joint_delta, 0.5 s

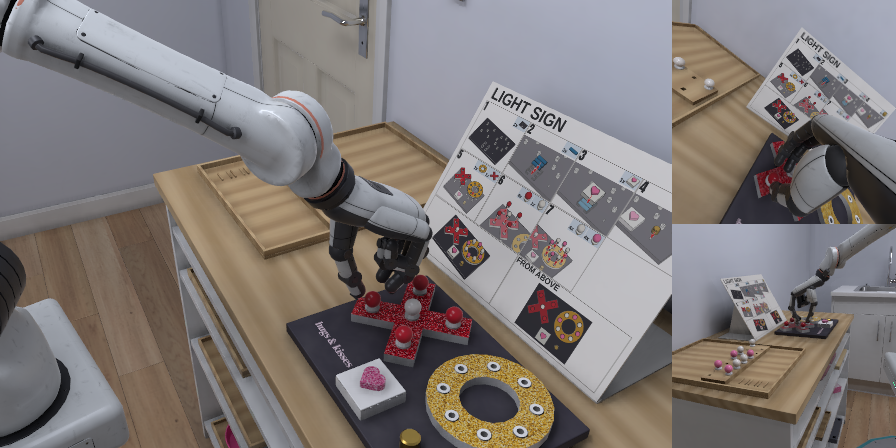R joints 32 -4 123 20 33 -53, 526 -211 83, 0 0 -100, 99 -17 0, 26, tips 22 42 176, 34 89 177, 9 89 177, -14 59 82, -31 58 74. Torso joints 386. Base. Camera 51 -742 639, 51 67 -54, 79 -61 0

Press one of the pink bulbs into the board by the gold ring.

R499495493485512511505t500498500i500503500m500504501r500498510l501498508
